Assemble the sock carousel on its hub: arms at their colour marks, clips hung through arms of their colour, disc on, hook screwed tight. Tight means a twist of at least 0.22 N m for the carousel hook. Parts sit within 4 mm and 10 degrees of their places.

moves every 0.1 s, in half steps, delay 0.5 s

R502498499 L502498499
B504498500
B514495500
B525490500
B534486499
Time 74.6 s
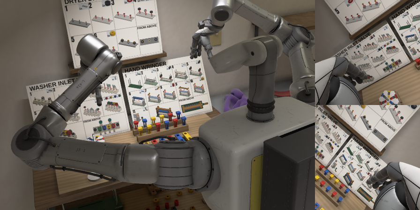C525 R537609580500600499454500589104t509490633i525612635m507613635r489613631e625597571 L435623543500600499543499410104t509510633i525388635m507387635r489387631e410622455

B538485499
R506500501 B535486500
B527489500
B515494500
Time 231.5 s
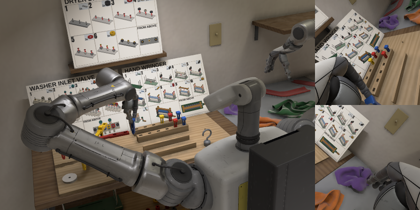C525 R623644616499600499454501589104t509490633i525612635m507613635r489613631e687636542 L463656558498600503458502409004t516465634i517437635m507451568r489454560e417608452

L494502492497504500500t503470488
Lt503470488
L500500497t503470488
Lt503470488
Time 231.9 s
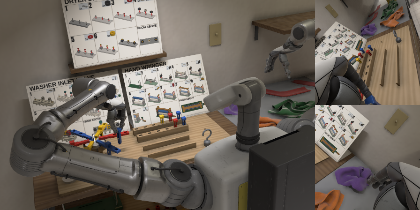C525 R623644616499600499454501589104t509490633i525612635m507613635r489613631e687636542 L451658543498600505437502422004t516465634i517437635m507451568r489454560e414615437

Lt503470488
Lt503470488
L498500497t503471488
Lt503471488
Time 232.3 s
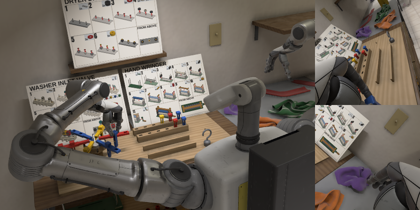C525 R623644616500600499454501589104t509490633i525612635m507613635r489613631e687636542 L449658540498600504433501426004t516465634i517437635m507451568r489454560e414617435

Lt503470488
Lt503470488
Lt503470488
L502502499t503471488
L503506500500498503500t503471488
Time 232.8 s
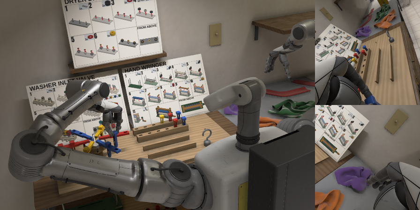C525 R623644616500600499454501589104t509490633i525612635m507613635r489613631e687636542 L448658540498600503433501426004t516465634i517437635m507451568r489454560e414617435

L503510500498496504500t503470488
L502510499500498503500t503470488
L500510497t503471488
L499510498t503471488
L499510498t503471488
L499510498t503470488
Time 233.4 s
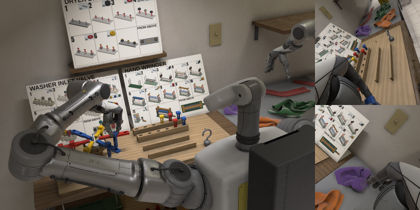C525 R623644616500600499454501589104t509490633i525612635m507613635r489613631e687636542 L449660540497600503434500425004t516465634i517437635m507451568r489454560e414617435

L499508498t503470488
Lt503471488
Lt503471487i506530485
Lt503471488
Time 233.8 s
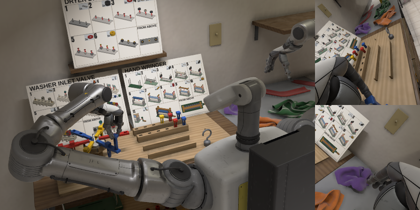C525 R623644616500600499454501589104t509490633i525612635m507613635r489613631e687636542 L449662540496600503434499425004t516465634i517437635m507451568r489454560e413617436

L500498497t503471488
Lt503471488
Lt503470488
L502498499t503470488
Lt503471488
Lt503471488
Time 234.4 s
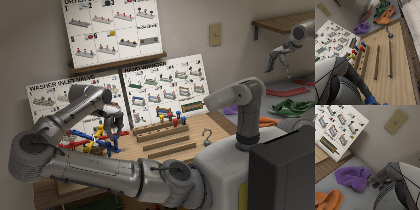C525 R623644616500600499454501589104t509490633i525612635m507613635r489613631e687636542 L449664540496600503434499425004t516465634i517437635m507451568r489454560e413617436

Lt503471488
Lt503471488
L500500497t503471488
L499520496t503471488e501498502
L501544494t503471488
L498546494t503471488
L496538495t503471488
L498524497t503471488
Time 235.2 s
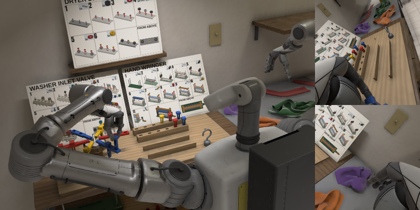C525 R623644616500600499454501589104t509490633i525612635m507613635r489613631e687636542 L449663540496600503434499425004t516465634i517437635m507451568r489454560e413617436

L500512497t502476491i505525489
L502504496t501491498i502510497
Lt500501500i500499500
L500500497
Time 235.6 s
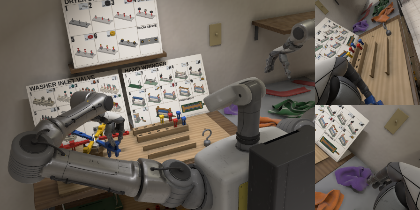C525 R623644616500600499454501589104t509490633i525612635m507613635r489613631e687636542 L449671540496600503434499425004t516465634i517437635m507451568r489454560e413618436

hold
Lt500500499i500500499
Lt500502500i500498500
Lt499505500i499493500m500500502r500501503
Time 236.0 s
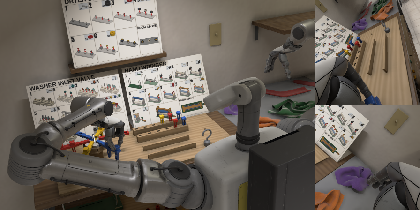C525 R623644616500600499454501589104t509490633i525612635m507613635r489613631e687636542 L449674540496600503434499425005t516465634i517437635m507451568r489454560e412619435

Lm500499504r500501506
Lt500502500m500500506r500501506
L499496498i500499500m500502508r500501506
L498476497t500499500r500501505
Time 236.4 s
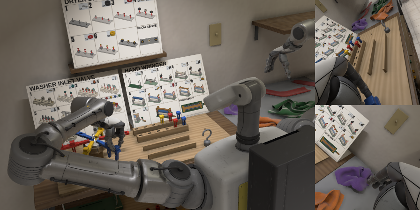C525 R623644616500600499454501589104t509490633i525612635m507613635r489613631e687636542 L449674540496600503434499425008t516467634i517435635m507451568r489454560e412619435

L497452500i500501500m499501504r500501504
L507432515500492500500m499500502
L521422537499484498500m500500502
L538434564499476498500e514456566
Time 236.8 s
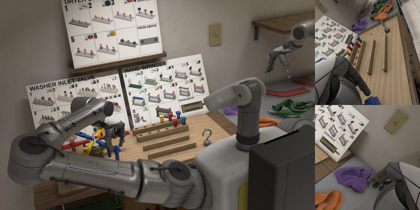C525 R623644616500600499454501589104t509490633i525612635m507613635r489613631e687636542 L449674540496600503434499425016t515472634i516428636m507451572r489455566e412619435

L548454584500470500500
L550472593500466500500
L547486593502464499500
L549496591502464499500
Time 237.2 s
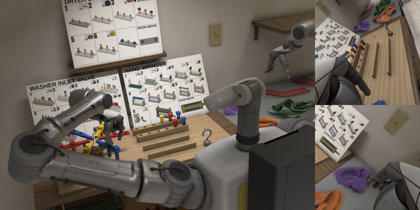C525 R623644616500600499454501589104t509490633i525612635m507613635r489613631e687636542 L449666541496600503436500423014t515471634i516428636m507453578r489456571e413617436

L553502590502464499500e539464599
L553510593503464500500e546468601
L551516594503464500500e550478603
L550522593503464498500e553486603
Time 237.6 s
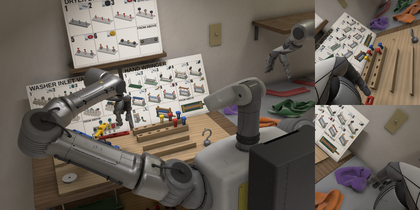C525 R623644616500600499454501589104t509490633i525612635m507613635r489613631e687636542 L458655558497600500453499412014t515471634i516428636m507453580r489456571e417608453

L549526591503464498500
L549528588503466500500
L548532584503466500500
L547536585503466500500e574512594
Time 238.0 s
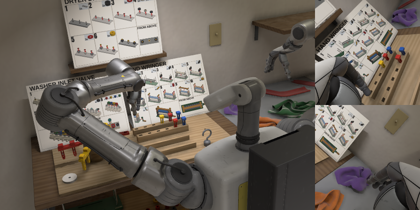C525 R623644616500600499454501589104t509490633i525612635m507613635r489613631e687636542 L469655578498600499478498402014t515471634i516428636m507453580r489456571e425601474

L543540581504466499500e576518590
L534536562503474500500
L524530540503482500500
L511518517503490500500
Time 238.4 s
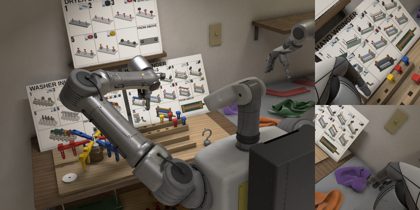C525 R623644616500600499454501589104t509490633i525612635m507613635r489613631e687636542 L480660598499600498504498400014t515471634i516428636m507453580r489456571e438599496

L502506503
hold
hold
L503528500500498500500
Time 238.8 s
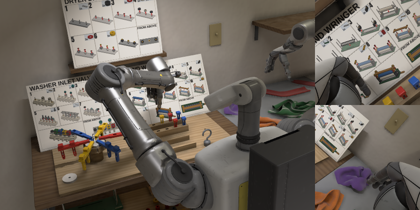C525 R623644616500600499454501589104t509490633i525612635m507613635r489613631e687636542 L490668615500600498527498404014t515471634i516428636m507453580r489456571e453602513

L504556502
L501560502500498500500e503526520
L500544500
L500528497
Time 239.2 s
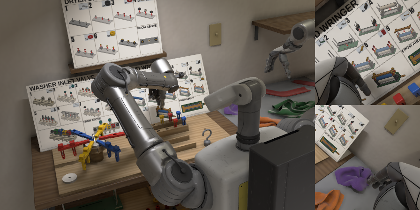C525 R623644616500600499454501589104t509490633i525612635m507613635r489613631e687636542 L491670618500600499531499405014t515471634i516428636m507453580r489456571e455603516

L500516497
L498506497
L498502497
hold
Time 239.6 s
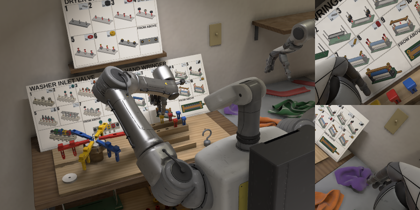C525 R623644616500600499454501589104t509490633i525612635m507613635r489613631e687636542 L492679619500600499532499405014t515471634i516428636m507453580r489456571e455607519

Lt500499500i500502500
Lt500496500i500505500
Li500506500
Lt501496500i501506500
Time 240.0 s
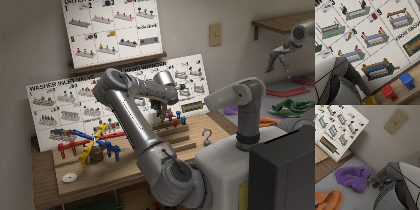C525 R623644616500600499454501589104t509490633i525612635m507613635r489613631e687636542 L492684619500600499533499406014t515471634i516428636m507453580r489456571e455609521

Lt501496500i501506500
Lt500499500
Lt501490497i502511496m500500499r500500499
Lt502478492i504522490m500500497r500500497
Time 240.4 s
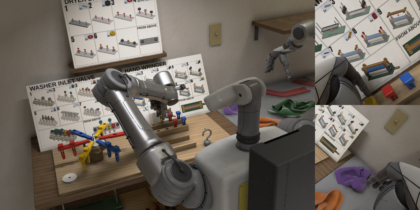C525 R623644616500600499454501589104t509490633i525612635m507613635r489613631e687636542 L492684619500600499533499406010t515468634i516431636m507453580r489456571e455609521

L500494497t503469487i505529485m500500496
L502474499t503470488r500500497
L500448500t504470488m500500497r500500497
L496418495502498499500t503470488m500500497r500500497
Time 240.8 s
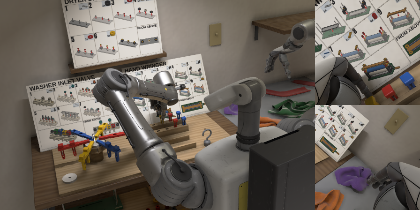C525 R623644616500600499454501589104t509490633i525612635m507613635r489613631e687636542 L492684619500600499533499406006t516467634i517436636m507453580r489456571e455609521

L487400490501494502500t503470488i504528487m500500497r500500497e511456476
L461412482501482502500t503470488m500500497r500499497e509458473
L437438478501470502500t504470488m500500497r500499497e500470474
L423460474498466501500t504471488m500500497r500499497e493480478
